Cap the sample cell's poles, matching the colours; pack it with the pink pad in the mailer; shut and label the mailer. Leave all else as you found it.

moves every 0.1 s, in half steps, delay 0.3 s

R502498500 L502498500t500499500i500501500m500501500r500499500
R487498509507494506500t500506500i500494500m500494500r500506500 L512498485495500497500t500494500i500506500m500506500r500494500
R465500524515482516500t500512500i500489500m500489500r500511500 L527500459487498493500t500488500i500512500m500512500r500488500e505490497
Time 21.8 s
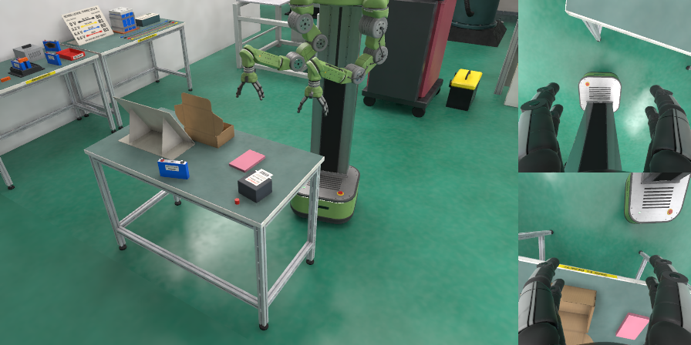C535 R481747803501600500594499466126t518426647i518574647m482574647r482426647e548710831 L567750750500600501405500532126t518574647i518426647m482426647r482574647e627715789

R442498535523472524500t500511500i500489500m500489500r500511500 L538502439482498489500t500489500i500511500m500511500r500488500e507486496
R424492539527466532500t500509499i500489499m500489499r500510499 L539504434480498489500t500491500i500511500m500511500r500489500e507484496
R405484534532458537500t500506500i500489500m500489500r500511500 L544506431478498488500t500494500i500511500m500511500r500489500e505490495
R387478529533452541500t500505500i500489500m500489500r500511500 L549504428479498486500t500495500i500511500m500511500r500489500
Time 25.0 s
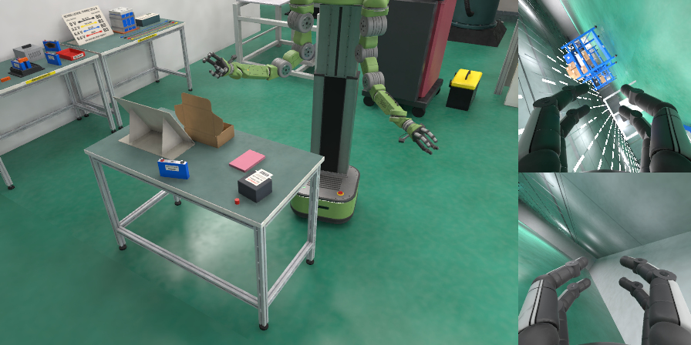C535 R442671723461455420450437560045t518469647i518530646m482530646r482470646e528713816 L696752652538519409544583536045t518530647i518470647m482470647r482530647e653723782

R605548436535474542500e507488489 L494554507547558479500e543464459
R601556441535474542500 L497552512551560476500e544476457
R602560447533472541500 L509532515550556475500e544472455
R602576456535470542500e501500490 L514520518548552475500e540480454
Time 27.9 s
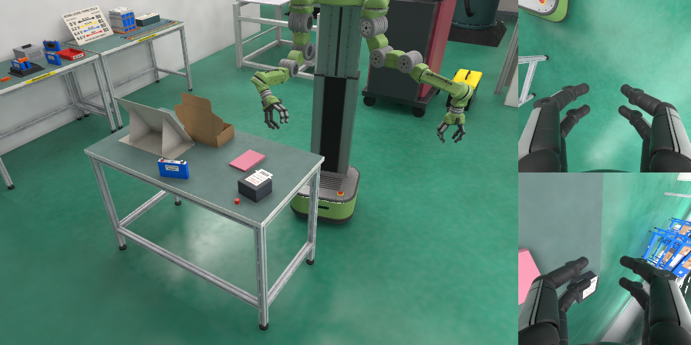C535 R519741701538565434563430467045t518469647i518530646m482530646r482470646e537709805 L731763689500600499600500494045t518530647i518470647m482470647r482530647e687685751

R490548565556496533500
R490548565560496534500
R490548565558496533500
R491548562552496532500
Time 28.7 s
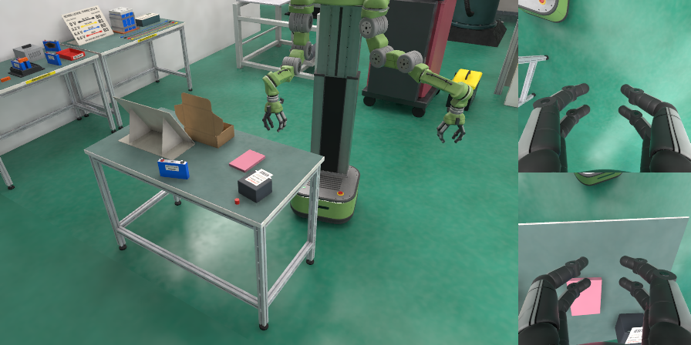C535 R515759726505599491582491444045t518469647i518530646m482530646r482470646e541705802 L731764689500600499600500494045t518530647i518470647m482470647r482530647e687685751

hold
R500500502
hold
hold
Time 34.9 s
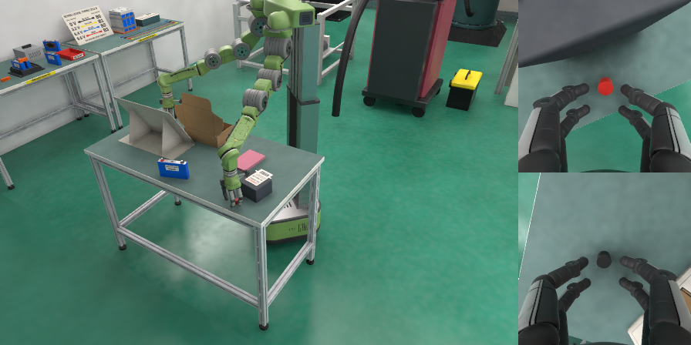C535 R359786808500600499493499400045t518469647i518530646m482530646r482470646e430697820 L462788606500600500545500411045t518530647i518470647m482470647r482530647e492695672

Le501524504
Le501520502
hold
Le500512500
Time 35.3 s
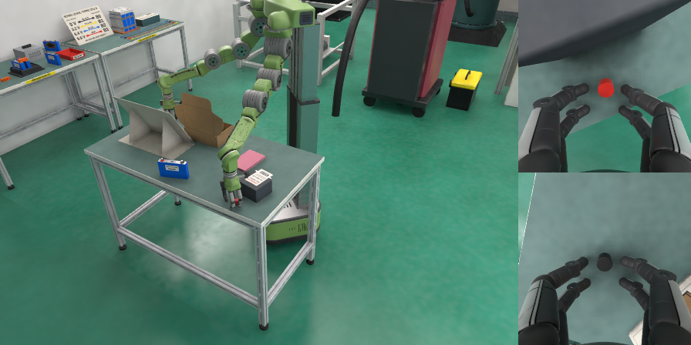C535 R359787808500600499493499400045t518469647i518530646m482530646r482470646e430698820 L462789606500600499545499411045t518530647i518470647m482470647r482530647e492696671

Le500512500
Re496496499 L503496505e501514504
Re496494499 Le501516504
hold
hold
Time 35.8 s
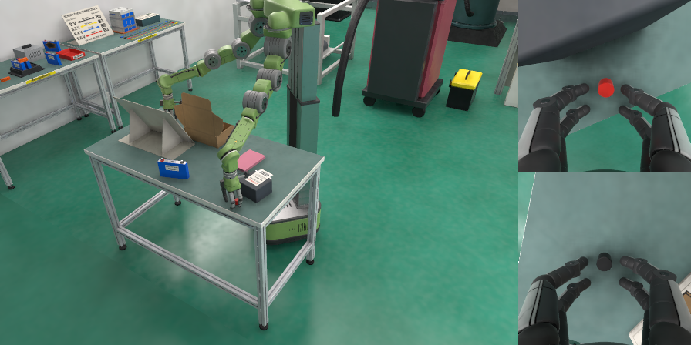C535 R359787808500600499493499400045t518469647i518530646m482530646r482470646e430698820 L462789606500600499545499411045t518530647i518470647m482470647r482530647e492696672

hold
Rt500503500i500498500m500498500r500502500 Lt500497500i500503500m500503500r500497500
Rt500509500i500492500m500492500r500508500 Lt500491500i500508500m500508500r500492500
Rt500512500i500489500m500489500r500511500 L503496505t500488500i500512500m500512500r500488500
Rt500512500i500489500m500489500r500511500 Lt500488500i500512500m500512500r500488500
Rt500506500i500494500m500494500r500506500 Lt500497499i500504499m500504499r500496499
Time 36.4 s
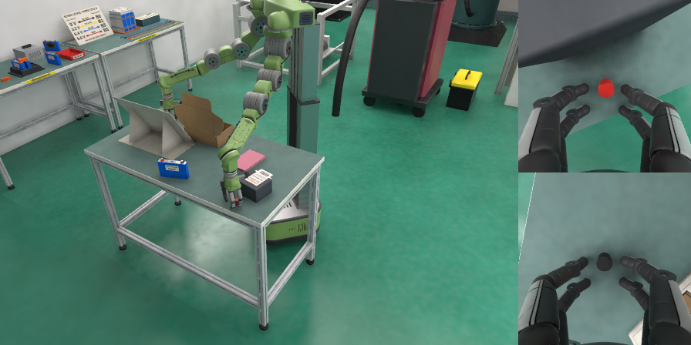C535 R359787808500600499493499400044t518470647i518530646m482530646r482470646e429697820 L462789607500600499545499411044t518530647i518470647m482470647r482530647e492699673

Rt500504500i500496500m500496500r500504500 Lt500494498i500509497m500509497r500491497
Rt500502499 Lt500494498
Rt500506498i500493498m500494498r500506498 Lt500496499i500505499m500504499r500496499
Ri500492497m500493497r500507497
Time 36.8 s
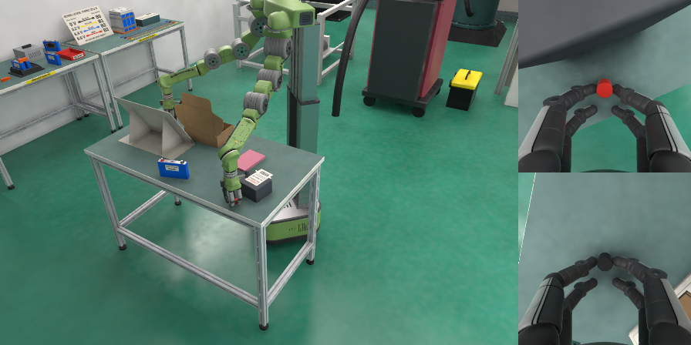C535 R359787808500600499493499400020t518483647i518519646m482519646r482481646e429697820 L462789607500600499545499411020t518517647i518481647m482482647r482518647e493699673

Rt500507498i500491497m500493498r500507498 Lm500499501r500501501
hold
Rm500498500r500502500
hold
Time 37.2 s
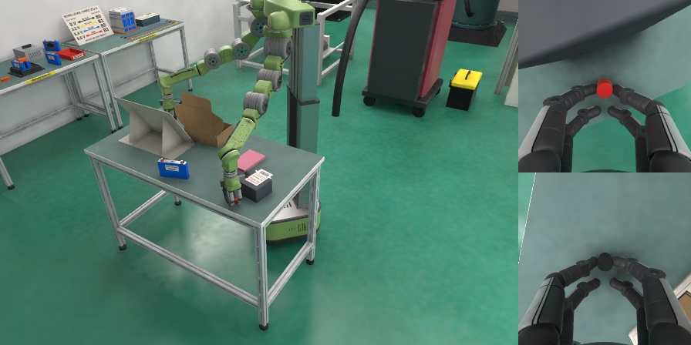C535 R359787808500600499493499400018t518485646i518518646m482513645r482487645e429697820 L462789607500600499545499411018t518516646i518482646m482487644r482513644e493699673

R503494503 L501494502m500501500r500499500
R501478502e504502499 L503476503t500496499i500506498
R504458501e502504500 L503456505e506496510
R513438497499494504500 L501438511499498506500m500501499r500499499
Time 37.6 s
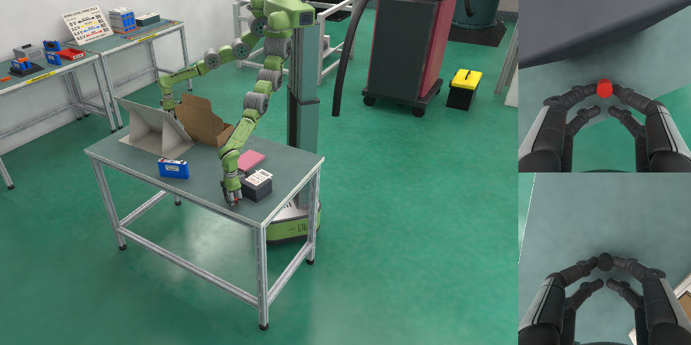C535 R359787808500600499493499400017t518485647i518518646m482509644r482491644e429697820 L462789607500600499545499411018t518516646i518482646m482487645r482513645e493699673

R527428492498488510500 L501430521499498510500i500507498m500502499r500498499
R545426485498482518500 L502424533498500518500t500495498i500508498m500503499r500497499
R557426479499476522500 L500418541496500524500t500494498i500509497
R571430472498470526500 L497418553495500530500
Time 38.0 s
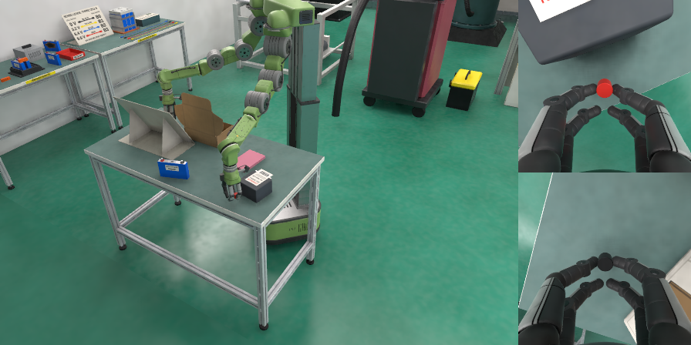C535 R360777808498600499495499400017t518485647i518518646m482509644r482491644e433699821 L462779608497600498546500411018t518516646i518483646m482488645r482512645e494699676

R577430466498464531500 L493416562494500532500
R581434465502462532500 L490418572494500532500m500501500r500499500
R583434465504464532500 L488416571494500532500
R579438464505468530500e599526515 L489422567495502528500
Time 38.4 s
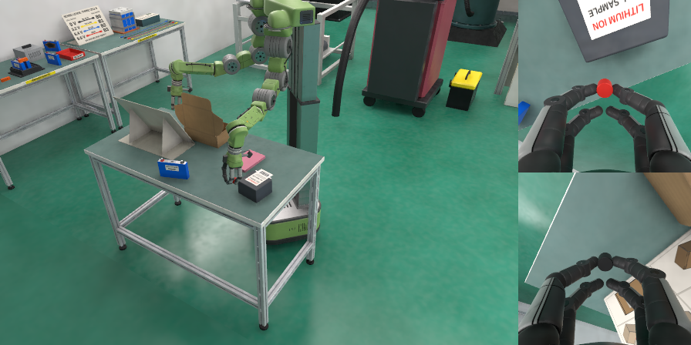C535 R372762802480598495514498401017t518485647i518518646m482509644r482491644e455707822 L461763617480598494546504411017t518516646i518483646m482490644r482510644e502702690

R571442464504474526500 L493428562498502524500
R557450471504482517500 L493440552499500518500e518506542
R542460480503488511500 L495454538499500512500
R526476488 L497474522
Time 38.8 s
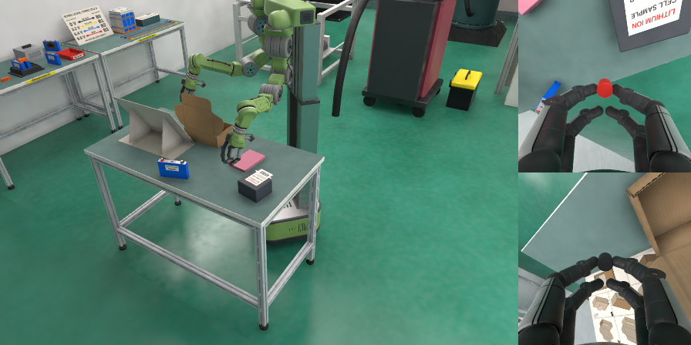C535 R388749795460591491537507407017t518485647i518518646m482509644r482491644e479714825 L458746631460591489544508411017t518516646i518483646m482491644r482509644e509704706

R510490494500496502500 L498488510
hold
hold
hold
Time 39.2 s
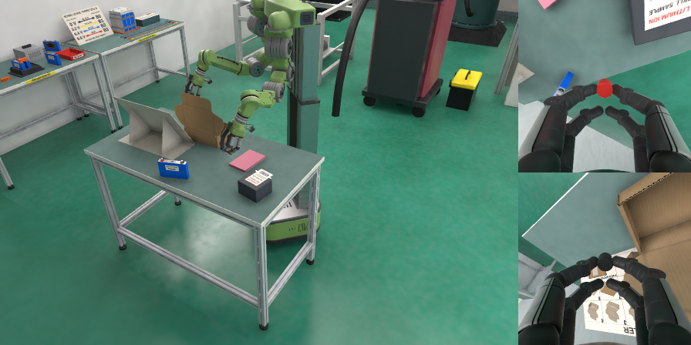C535 R396741791453588489543512411017t518485647i518518646m482509644r482491644e489715827 L457737637454588487544510411017t518516646i518483646m482491644r482509644e512704714

hold
hold
L502500500
hold
hold
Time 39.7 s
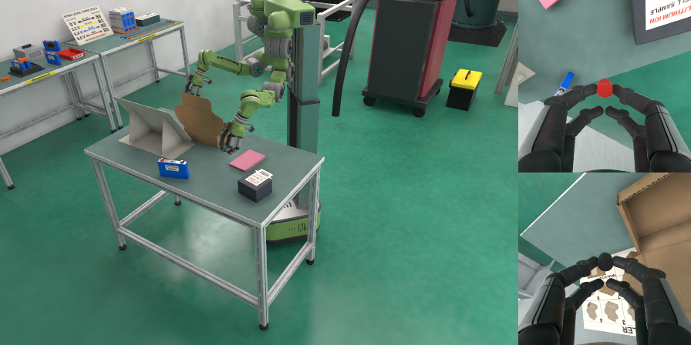C535 R396742791454588488544511411017t518485647i518518646m482509644r482491644e489715827 L457737638453588488543511411017t518516646i518483646m482491644r482509644e512704714

hold
B499500499
B495498494
R503498503 B488495484
B479491474
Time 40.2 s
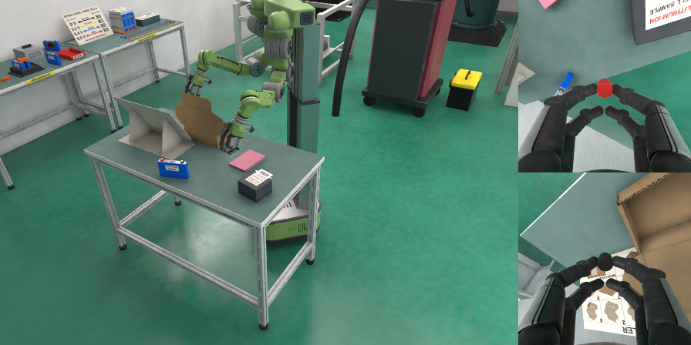C535 R395742791454588488544511411017t518485647i518518646m482509644r482491644e489715827 L457738637453588488543511411017t518516646i518483646m482491644r482509644e512704714

L506492508500500502500 B471489464
B464486455
B457484446
B451482439
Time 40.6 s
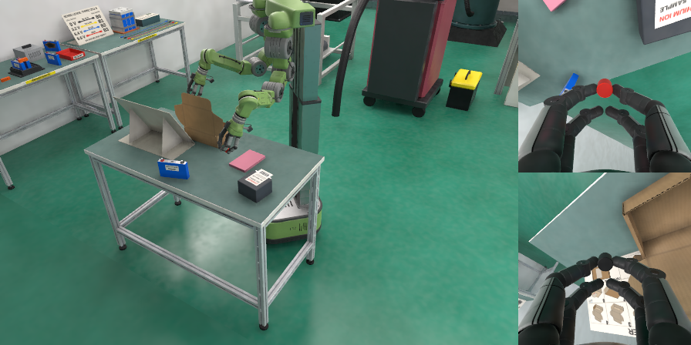C535 R399742798453588491540512409017t518485647i518518646m482509644r482491644e495715832 L454739643453588490540511409017t518516646i518483646m482491644r482509644e513704717

B446481433
B442479427
B438478423
B435478419
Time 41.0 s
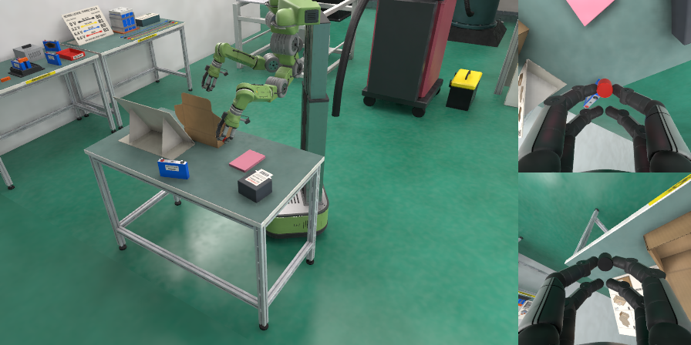C535 R419742829452588497526511404017t518485647i518518646m482509644r482491644e518715847 L449738666452588498525511404017t518516646i518483646m482491644r482509644e519704730

B433478417
B432477416
B433477417
B435478420
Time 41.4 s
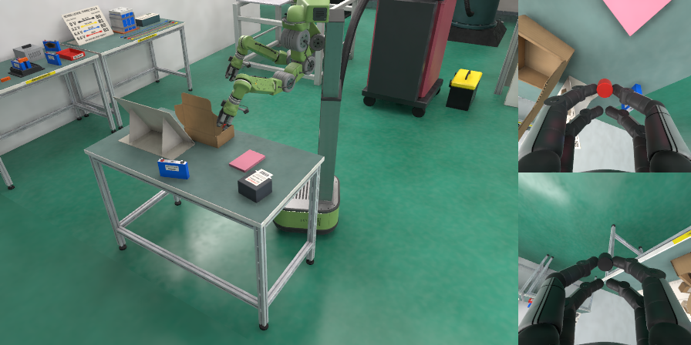C535 R454742866453588508504511401017t518485647i518518646m482509644r482491644e554715861 L448738701452588508503511401017t518516646i518483646m482491644r482509644e530704748

B438479423
B442479427
B446480432
B451482439
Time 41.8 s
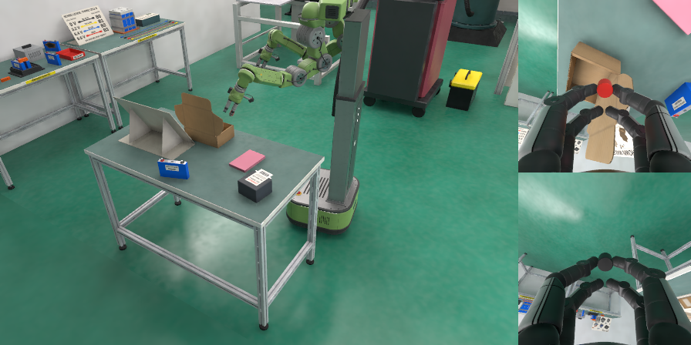C535 R502742896456588519480511403017t518485647i518518646m482509644r482491644e597715867 L455737737456587519479511403017t518516646i518483646m482491644r482509644e546704763

B457485446
B464487455
B472489464
B480491474
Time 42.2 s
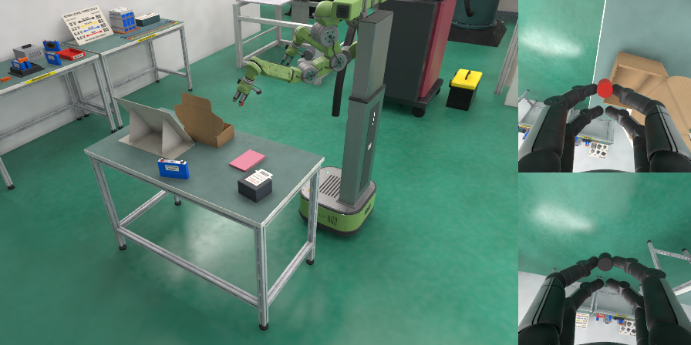C535 R545742912461588527461511409017t518485647i518518646m482509644r482491644e633715865 L468737766460588528460511409017t518516646i518483646m482491644r482509644e561704773

B488495484
B494498494
B495501499
B490504499
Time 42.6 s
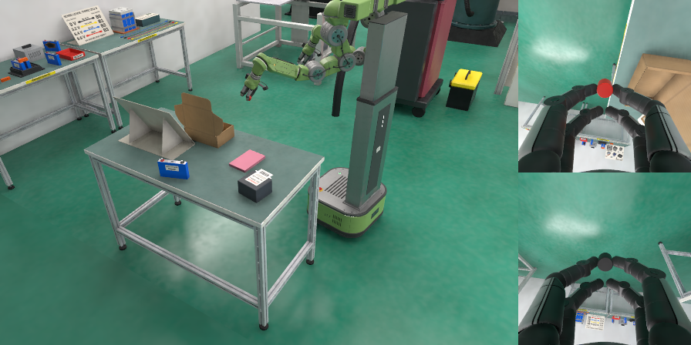C535 R570741916464588532451511414017t518485647i518518646m482509644r482491644e652715860 L477737779464587532450511414017t518516646i518483646m482491644r482509644e571704777

B481507497
B473509496
B466512496
B459514495
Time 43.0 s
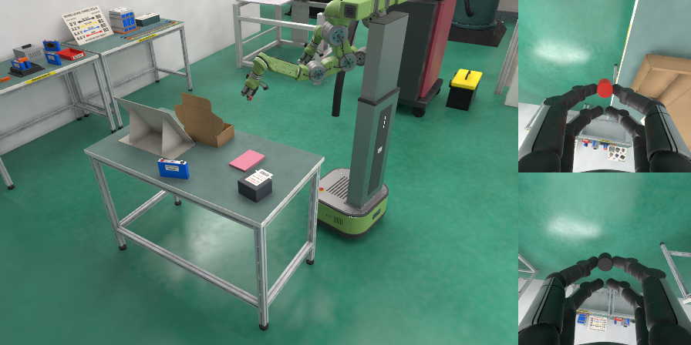C535 R572742916465588532450511414017t518485647i518518646m482509644r482491644e655715858 L478738780465588532449511415017t518516646i518483646m482491644r482509644e573704775

B453516494
B448518493
B444520492
B439521491
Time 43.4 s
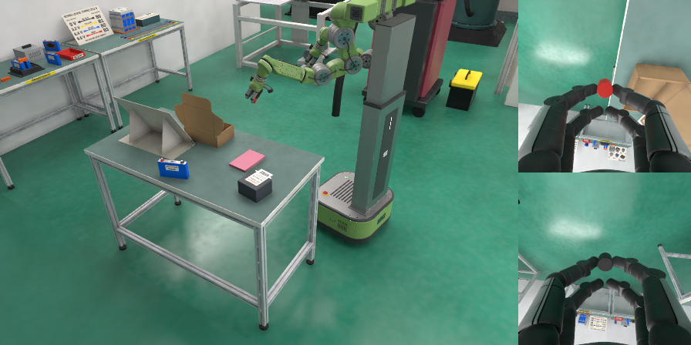C535 R581741903465588533449511415017t518485647i518518646m482509644r482491644e663715844 L485737769465587533448511415017t518516646i518483646m482491644r482509644e579704763

B435523491
B433524491
B431524491
B430524491
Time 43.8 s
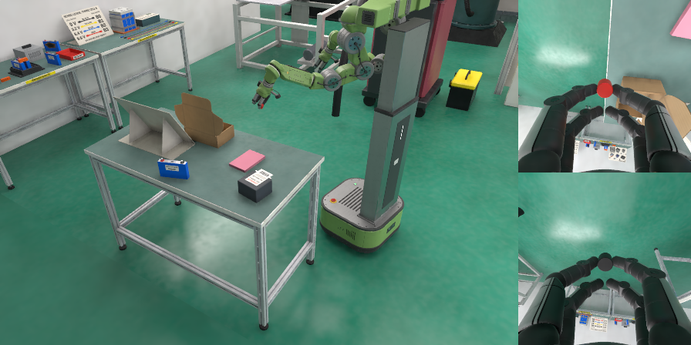C535 R594742883466588533447511416017t518485647i518518646m482509644r482491644e675715822 L495738751466588534446511416017t518516646i518483646m482491644r482509644e589704743

B430524490
B432524490
B434523491
B436523491
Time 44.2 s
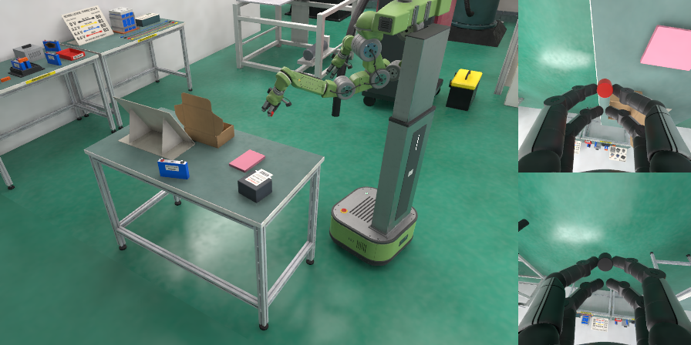C535 R611741856467588534445512417017t518485647i518518646m482509644r482491644e689715794 L508738727466587535444511418017t518516646i518483646m482491644r482509644e602704717

B439522492
B444520492
B448518493
B454516494
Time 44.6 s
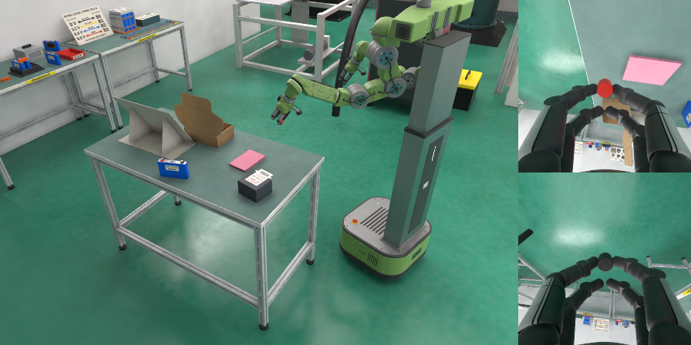C535 R626742831468588535442511419017t518485647i518518646m482509644r482491644e702715766 L520738704467587536442511420017t518516646i518483646m482491644r482509644e613704691

B460513495
B468511495
B474509496
B482506498
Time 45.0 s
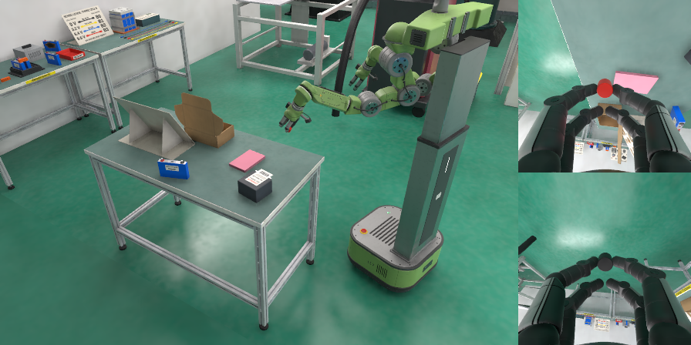C535 R637741810468588536441512420017t518485647i518518646m482509644r482491644e712715744 L528738685468587537440512421017t518516646i518483646m482491644r482509644e621704671

B489503499
B496502499
B499503499
B499506500
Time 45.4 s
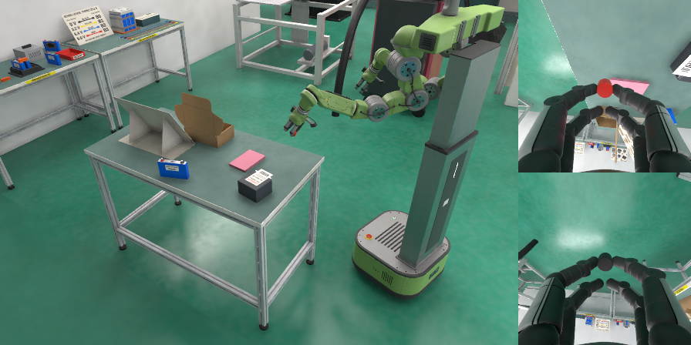C535 R643741799469588537440512421017t518485647i518518646m482509644r482491644e717715732 L533737676469587537439511421017t518516646i518483646m482491644r482509644e626704661

B497509500
B495513499
B494516498
B493520498
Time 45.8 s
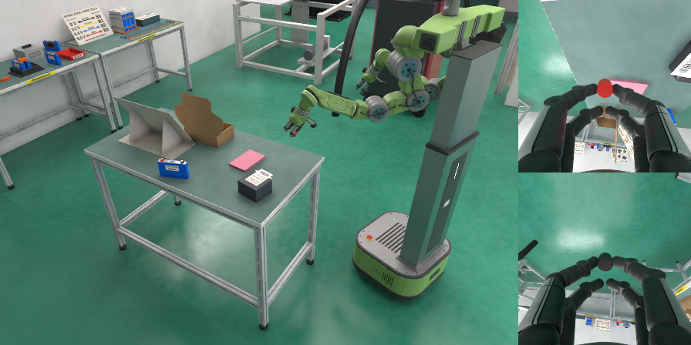C535 R643742798469588536440511421017t518485647i518518646m482509644r482491644e717715730 L532737676469588537439511422017t518516646i518483646m482491644r482509644e625704659

B492523499
B490527498
B489529498
B489533497
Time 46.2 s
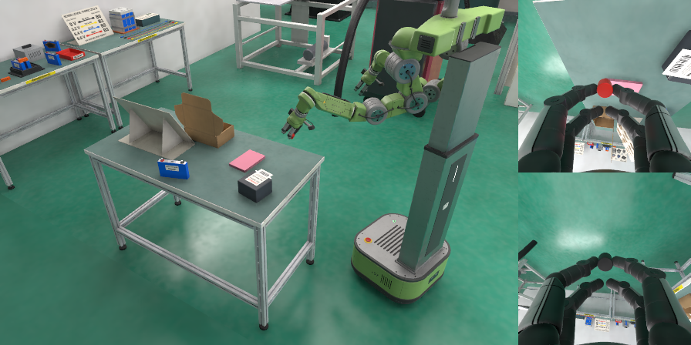C535 R640741792469588537439511421017t518485647i518518646m482509644r482491644e714715724 L529737670469587537439511422017t518516646i518483646m482491644r482509644e622704653

B488536497
B486539497
B485541497
B484544497
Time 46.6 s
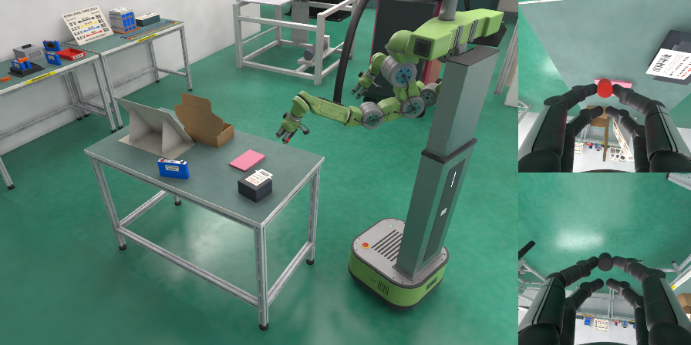C535 R634742782469588537439511422017t518485647i518518646m482509644r482491644e707715713 L522738660469588537438511422017t518516646i518483646m482491644r482509644e615704643

B483547497
B482550496
B482552496
B481554496
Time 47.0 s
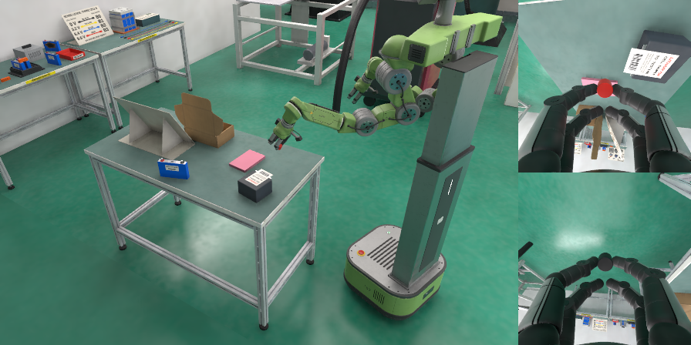C535 R625742766470588537438511422017t518485647i518518646m482509644r482491644e698715697 L513738646469587537438511423017t518516646i518483646m482491644r482509644e605704628

B480556496
B479558495
B479560495
B478562495
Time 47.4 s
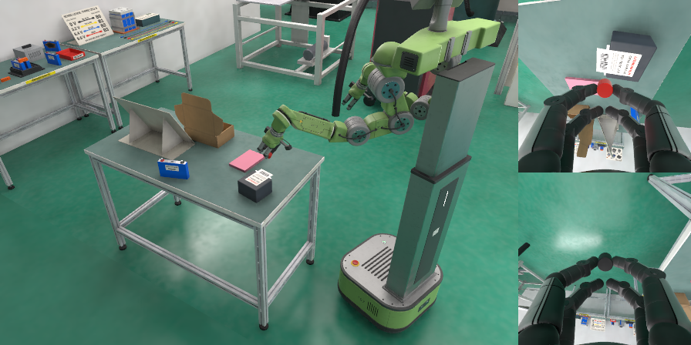C535 R614742747470588537437511423017t518485647i518518646m482509644r482491644e686715678 L500738628470587538437511423017t518516646i518483646m482491644r482509644e592704609

B478563495
B477565495
B477566495
B476567495
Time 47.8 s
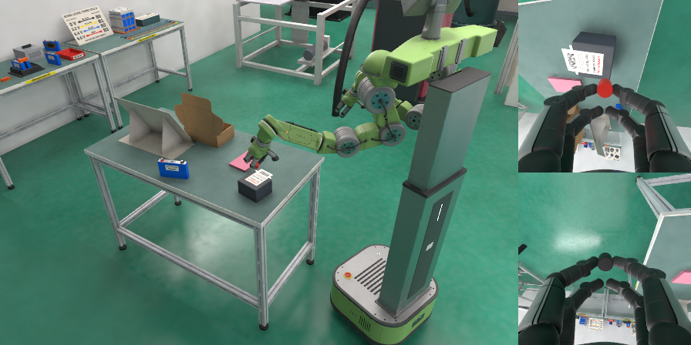C535 R602742726471588538436511424017t518485647i518518646m482509644r482491644e673715655 L486737608470587538436511424017t518516646i518483646m482491644r482509644e578704588

B476568495
B476568495
B476569495
B476568495
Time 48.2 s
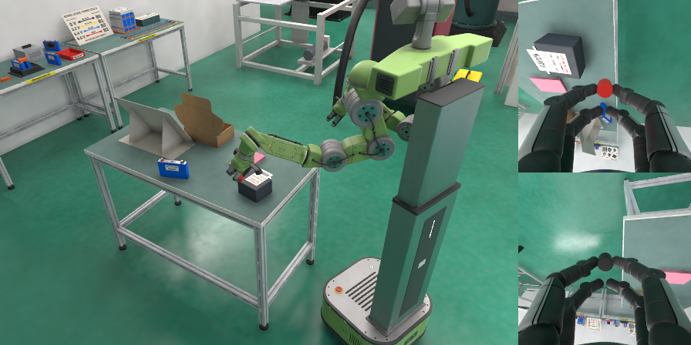C535 R587742702471588538435511425017t518485647i518518646m482509644r482491644e657715630 L469738586471588539434511425017t518516646i518483646m482491644r482509644e561704564

B475569495
B475569495
B476569495
B476568495
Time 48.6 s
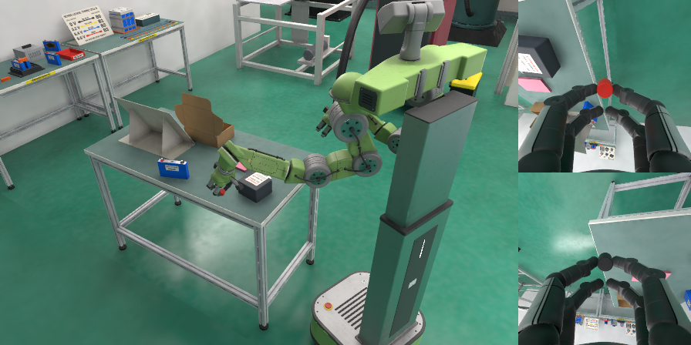C535 R571742677472588539434512426017t518485647i518518646m482509644r482491644e640715605 L452738563472587539433511426017t518516646i518483646m482491644r482509644e544704540

B476568495
B476567494
B477566495
B477565495
